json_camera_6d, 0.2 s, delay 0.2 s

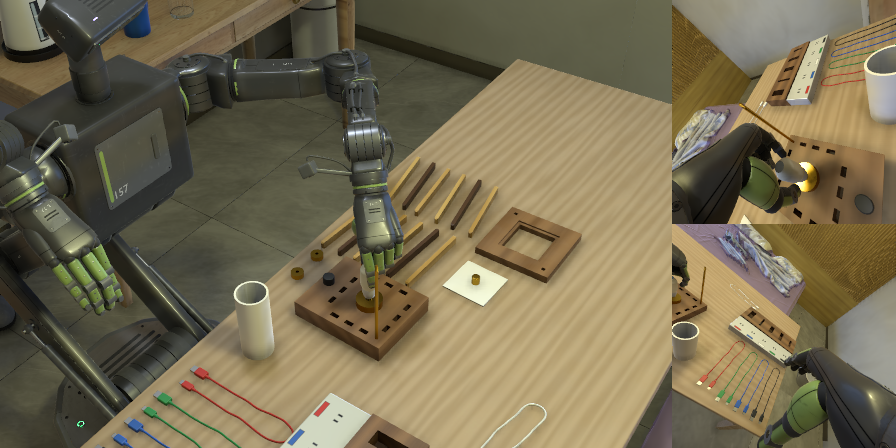R -354 79 1208, 3 77 64, 80 36 -47, 96, tips 15 -12 123, 21 106 124, 4 106 125, -13 107 122, -28 104 102. L 57 80 1486, 3 76 65, -16 -63 76, 26, tips 15 -18 124, 15 -75 125, 7 -44 74, -10 -40 66, -21 -39 60. Base. Camera 1128, -3 -77 -64
{"right": {"position": [-0.354, 0.079, 1.208], "rotation": [0.596, -0.528, 0.606, 0.803, 0.363, -0.473], "gripper": 0.096, "thumb": [0.015, -0.012, 0.123], "index": [0.021, 0.106, 0.124], "middle": [0.004, 0.106, 0.125], "ring": [-0.013, 0.107, 0.122], "little": [-0.028, 0.104, 0.102]}, "left": {"position": [0.057, 0.080, 1.486], "rotation": [-0.986, 0.129, -0.107, -0.165, -0.634, 0.756], "gripper": 0.026, "thumb": [0.015, -0.018, 0.124], "index": [0.015, -0.075, 0.125], "middle": [0.007, -0.044, 0.074], "ring": [-0.010, -0.040, 0.066], "little": [-0.021, -0.039, 0.060]}, "base": [0.000, 0.000, 0.000]}

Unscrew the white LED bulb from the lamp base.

{"right": {"position": [-0.353, 0.080, 1.208], "rotation": [0.596, -0.527, 0.606, 0.803, 0.363, -0.473], "gripper": 0.096, "thumb": [0.015, -0.012, 0.123], "index": [0.021, 0.106, 0.124], "middle": [0.004, 0.106, 0.125], "ring": [-0.013, 0.107, 0.122], "little": [-0.028, 0.104, 0.102]}, "left": {"position": [0.058, 0.081, 1.485], "rotation": [-0.831, -0.338, 0.442, 0.555, -0.548, 0.625], "gripper": 0.026, "thumb": [0.015, -0.018, 0.124], "index": [0.015, -0.076, 0.125], "middle": [0.007, -0.043, 0.074], "ring": [-0.010, -0.040, 0.066], "little": [-0.021, -0.040, 0.059]}, "base": [0.000, 0.000, 0.000]}
